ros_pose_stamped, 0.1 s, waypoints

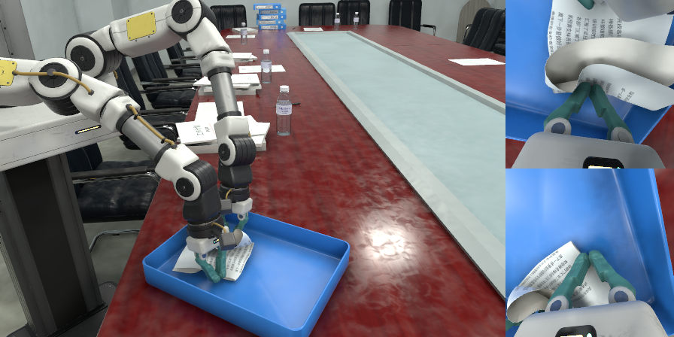R 552 114 20, 25 -3 -97, 4 -100 4, 0. L 488 213 25, 8 -23 -97, -94 -34 1, 0. Camera 1015 -258 535, -62 65 -44, 72 69 -2
right_pose: {position: {x: 0.5522, y: 0.1142, z: 0.0195}, orientation: {x: 0.992, y: 0.021, z: 0.124, w: 0.016}}
right_gripper: {position: 0.0000}
left_pose: {position: {x: 0.4881, y: 0.2126, z: 0.0245}, orientation: {x: 0.811, y: -0.572, z: 0.098, w: 0.072}}
left_gripper: {position: 0.0000}

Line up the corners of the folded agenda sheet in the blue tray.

right_pose: {position: {x: 0.5515, y: 0.1136, z: 0.0171}, orientation: {x: 0.992, y: 0.022, z: 0.121, w: 0.014}}
right_gripper: {position: 0.0004}
left_pose: {position: {x: 0.4884, y: 0.2123, z: 0.0243}, orientation: {x: 0.812, y: -0.571, z: 0.098, w: 0.072}}
